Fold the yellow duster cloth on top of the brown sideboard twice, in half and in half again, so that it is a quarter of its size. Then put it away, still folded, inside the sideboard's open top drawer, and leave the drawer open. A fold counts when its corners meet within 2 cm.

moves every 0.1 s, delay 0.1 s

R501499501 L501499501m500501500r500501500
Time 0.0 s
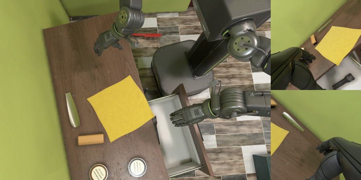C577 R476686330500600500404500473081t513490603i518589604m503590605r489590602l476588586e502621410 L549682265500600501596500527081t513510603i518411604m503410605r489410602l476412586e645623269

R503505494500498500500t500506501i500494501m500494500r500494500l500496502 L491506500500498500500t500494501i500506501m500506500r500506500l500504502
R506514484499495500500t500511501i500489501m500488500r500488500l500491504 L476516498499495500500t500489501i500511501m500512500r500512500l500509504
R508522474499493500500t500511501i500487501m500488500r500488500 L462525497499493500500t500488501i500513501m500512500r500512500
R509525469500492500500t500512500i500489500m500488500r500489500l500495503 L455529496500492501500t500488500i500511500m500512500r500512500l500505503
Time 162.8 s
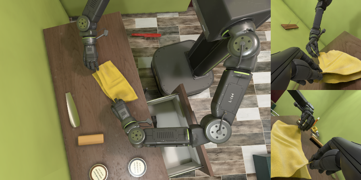C577 R457715322504588452509452413000t512537605i519543606m503541606r489539602l476539592e494652411 L486714281472584546544554428000t512465606i517456606m503457607r489462603l476461592e578679251

R515469512 L516473511498500498500
R516468514 L519472514498500498500
R518469515 L521472516498500499500
R517473514 L520476515498500499500
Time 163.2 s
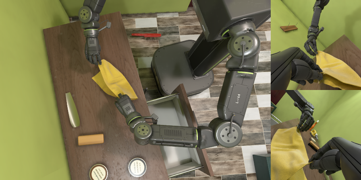C577 R461706326504588452509452413000t512537605i519543606m503541606r489539602l476539592e494644417 L491706285474586544545551427000t512465606i517456606m503457607r489462603l476461592e583675248

R512483510 L513485510
hold
hold
hold
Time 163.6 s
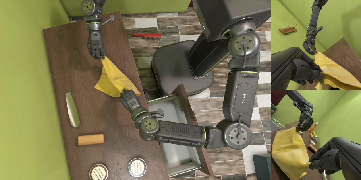C577 R465700329505588452509452413000t512537605i519543606m503541606r489539602l476539592e495637423 L495701288474587542545550426000t512465606i517456606m503457607r489462603l476461592e588671246

hold
hold
hold
L501499501
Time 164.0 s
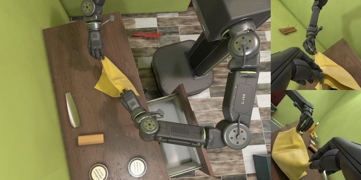C577 R465700329505588452509452413000t512537605i519543606m503541606r489539602l476539592e495637423 L495701288474587543545550426000t512465606i517456606m503457607r489462603l476461592e588671246

hold
R499501495
R497504482
R496507470
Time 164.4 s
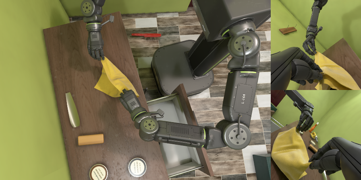C577 R464701327505588452509452413000t512537605i519543606m503541606r489539602l476539592e495638420 L495701288474587543545550426000t512465606i517456606m503457607r489462603l476461592e588671246

R496511463
R498514462
R501517464499501500500
R504521466
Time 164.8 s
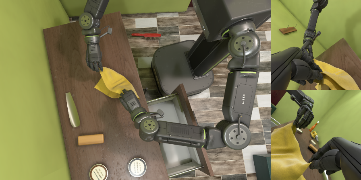C577 R463706313506588453509452413000t512537605i519543606m503541606r489539602l476539592e495645407 L495701287474587543545550426000t512465606i517456606m503457607r489462603l476461592e588671246

R505524469
R505527473
R505528478
R504528485
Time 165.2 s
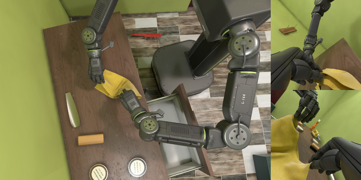C577 R464714304506588452509452413000t512537605i519543606m503541606r489539602l476539592e497652399 L495701287474587543545550426000t512465606i517456606m503457607r489462603l476461592e588671246

R503525492
R502519497e505522493
R502510499e503515498
hold
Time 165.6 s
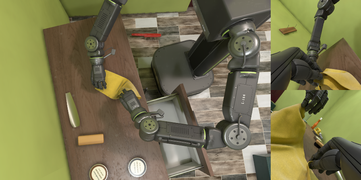C577 R465723300505588452509452413000t512537605i519543606m503541606r489539602l476539592e499662393 L495701287474587543545550426000t512465606i517456606m503457607r489462603l476461592e588671246

hold
hold
R501503501
R501507502
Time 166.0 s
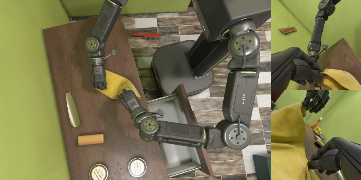C577 R465723300505588452509452413000t512537605i519543606m503541606r489539602l476539592e499663393 L495701287474587543545550426000t512465606i517456606m503457607r489462603l476461592e588671246

R501508502
R501506502e502511499
R501503501e502509499
R501502501e502508501
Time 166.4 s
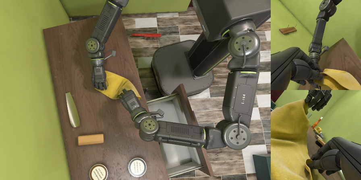C577 R465725300505588452509452413000t512537605i519543606m503541606r489539602l476539592e500665393 L495701287474587543545550426000t512465606i517456606m503457607r489462603l476461592e588671246

R501502501
hold
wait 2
L503497500t502481494i499512496m500507497
L506494499t502483494i499511496
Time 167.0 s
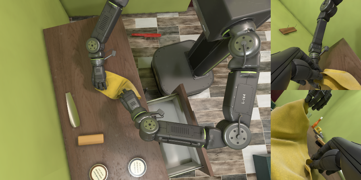C577 R465725300505588452509452413000t512537605i519543606m503541606r489539602l476539592e500667393 L495701288474587543545550426000t512465606i517456606m503457607r489462603l476461592e588671246

L507493498i500510496m501506497
L507493498t502484495m501506497
L506494499
L505495499t501484495i498508497
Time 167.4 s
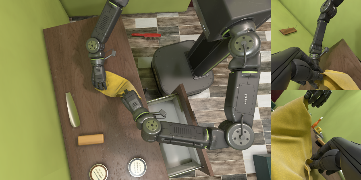C577 R465725300505588452509452413000t512537605i519543606m503541606r489539602l476539592e500667393 L497699287474587543545550426000t513466606i519458605m503459606r489462603l476461592e590670246

L504496500
L503497500
L503497500m501504498
L503497499
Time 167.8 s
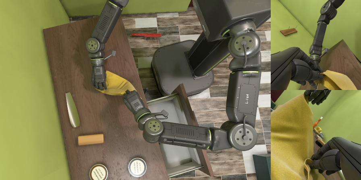C577 R465725300505588452509452413000t512537605i519543606m503541606r489539602l476539592e500667393 L498698286474587543545550426000t512466606i518457606m503459606r489462603l476461592e591669246

L503497499
L503497500
Lt501485496
hold
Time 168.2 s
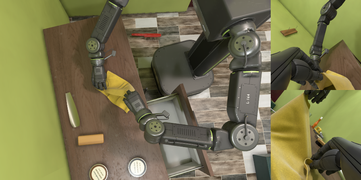C577 R465725300505588452509452413000t512537605i519543606m503541606r489539602l476539592e500667393 L499697286474587543545550426000t512466606i518457606m503459606r489462603l476461592e592669245

hold
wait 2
R501491505 L499499501500501500500t502483495
R501481509e494478510 L498499502t502478492i498512495m501506497
R500470514 L497498503
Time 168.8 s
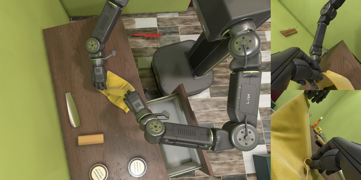C577 R465725300505588452509452413000t512537605i519543606m503541606r489539602l476539592e499666394 L499697286475587543545550426000t512466606i518457606m503459606r489462603l476461592e592669245

R498464518 L498496505499500500500
R496461522501499500500 L497494505t503478492
R494460524 L496491506499499500500
R494460526 L496489505
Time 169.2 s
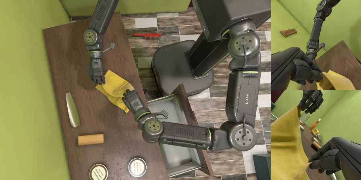C577 R464714306504588452509452413000t512537605i519543606m503541606r489539602l476539592e496654401 L498696287475587542545549425000t512466606i516457605m504459606r489462603l476461592e591669246

R493461528500500500500 L496487506499499500500
R493460528 L495485506499499500500
R493459526 L494482507499498499500
R492457523 L492478507498498499500
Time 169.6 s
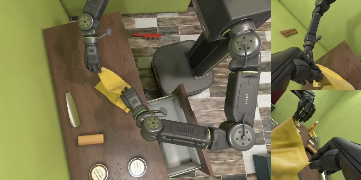C577 R461700315504588453509452412000t512537605i519543606m503541606r489539602l476539592e495642410 L496692288475587541546549425000t512466606i516457605m504459606r489462603l476461592e589668246

R491457520 L491474507498498499500e486492501
R488457517 L490470508497498499500e485489501
R486457516 L489467509497498499500
R484459517 L488466511498498499500
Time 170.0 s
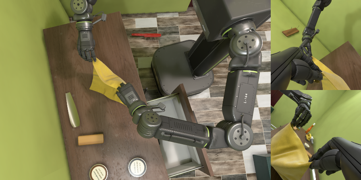C577 R458685322504588453509452413000t512537605i519543606m503541606r489539602l476539592e497632416 L493684290475589539548546425000t512466606i516457605m504459606r489462603l476461592e585665246

R483462519 L487467512499497499500
R482467521 L486471515
R481472522 L485475518499498500500
R480477523 L484479522500498500500
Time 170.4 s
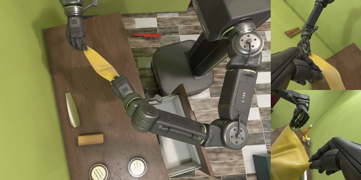C577 R451670329505588453509452412000t512537605i519543606m503541606r489539602l476539592e499626417 L487671295476590536551544426000t512466606i516457605m504459606r489462603l476461592e577661247

R480479523 L483480525500498500500
R480482524 L482481527500498501500
R480484523 L483483527500498501500e476490509
R487490517 L488489519
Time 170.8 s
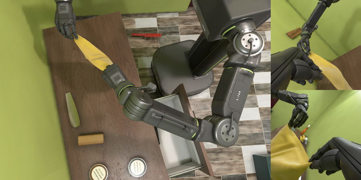C577 R444663336505588453509452412000t512537605i519543606m503541606r489539602l476539592e499627417 L481665302475590535553543427000t512466606i516457605m504459606r489462603l476461592e570660249

L495494510
hold
hold
hold
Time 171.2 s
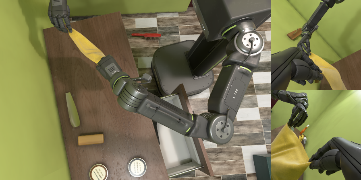C577 R440661340505588453509452412000t512537605i519543606m503541606r489539602l476539592e498628417 L478663306474590535553544428000t512466606i516457605m504459606r489462603l476461592e567658251

R501499501
hold
hold
hold
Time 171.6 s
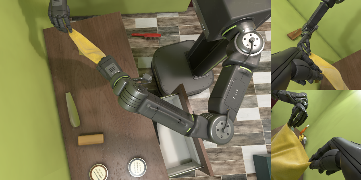C577 R440661340505588453509452412000t512537605i519543606m503541606r489539602l476539592e498628417 L478663306474590535553544428000t512466606i516457605m504459606r489462603l476461592e567658251

hold
hold
hold
hold
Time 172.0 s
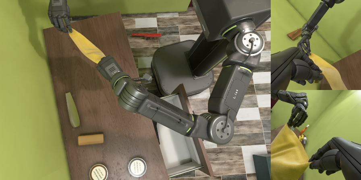C577 R440661340505588453509452412000t512537605i519543606m503541606r489539602l476539592e498628417 L478663306474590535553544428000t512466606i516457605m504459606r489462603l476461592e567658251

hold
hold
hold
hold
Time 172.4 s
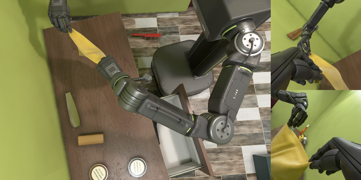C577 R440661340505588453509452412000t512537605i519543606m503541606r489539602l476539592e498628417 L478663306474590535553544428000t512466606i516457605m504459606r489462603l476461592e567658251

hold
hold
hold
hold
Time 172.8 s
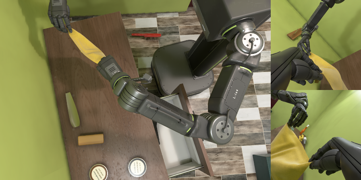C577 R440661340505588453509452412000t512537605i519543606m503541606r489539602l476539592e498628417 L478663306474590535553544428000t512466606i516457605m504459606r489462603l476461592e567658251

hold
hold
hold
hold
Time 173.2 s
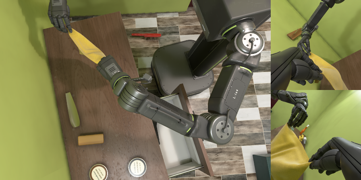C577 R440661340505588453509452412000t512537605i519543606m503541606r489539602l476539592e498628417 L478663306474590535553544428000t512466606i516457605m504459606r489462603l476461592e567658251

hold
hold
hold
hold
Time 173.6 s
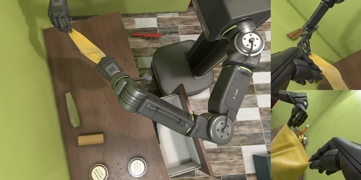C577 R440661340505588453509452412000t512537605i519543606m503541606r489539602l476539592e498628417 L478663306474590535553544428000t512466606i516457605m504459606r489462603l476461592e567658251

hold
hold
hold
hold
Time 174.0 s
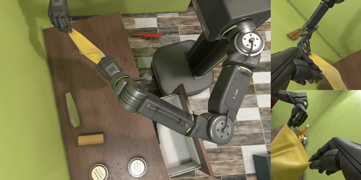C577 R440661340505588453509452412000t512537605i519543606m503541606r489539602l476539592e498628417 L478663306474590535553544428000t512466606i516457605m504459606r489462603l476461592e567658251

hold
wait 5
R499508499 L499510499499499500500
R497517497499500500500 L497520497
R499524499 L498526499
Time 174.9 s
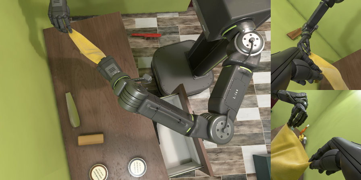C577 R440663339505588452509452413000t512537605i519543606m503541606r489539602l476539592e497630416 L478666306474590534554543428000t512466606i516457605m504459606r489462603l476461592e567659251

R502525503 L501525502
R508522509500500500500 L507522508
R512518514 L512518514
R517513519 L517514519
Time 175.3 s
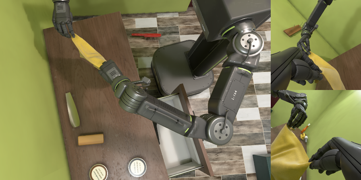C577 R441672341505588452509452413000t512537605i519543606m503541606r489539602l476539592e497632420 L479674308474590534554543428000t512466606i516457605m504459606r489462603l476461592e569662250

R519511522 L519512522
R522512525 L521512524
R523516526 L522515526
R523519526 L523519526e509502497
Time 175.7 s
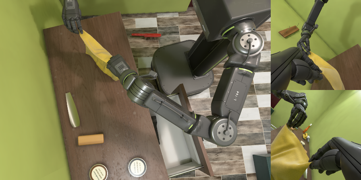C577 R447676348504588452509452413000t512537605i519543606m503541606r489539602l476539592e498629429 L485679314473590534554543428000t512466606i516457605m504459606r489462603l476461592e572663249

R523521526 L523522526e507502498
R522523525 L523524525
R522525524 L522525524
R520526523 L520525523
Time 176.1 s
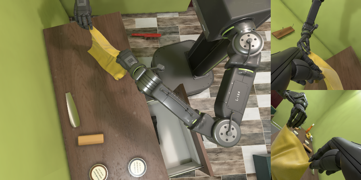C577 R455684357504588452509452413000t512537605i519543606m503541606r489539602l476539592e500629441 L493687323473590534554543428000t512466606i516457605m504459606r489462603l476461592e575664248

R519526521 L519525521
R518526520 L518525520
R517524518 L517524518
R511516513 L512516513
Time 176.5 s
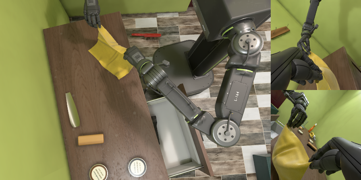C577 R461693364505588452509452413000t512537605i519543606m503541606r489539602l476539592e502632450 L499696331474590534554543428000t512466606i516457605m504459606r489462603l476461592e577667248

L506508507
hold
hold
hold
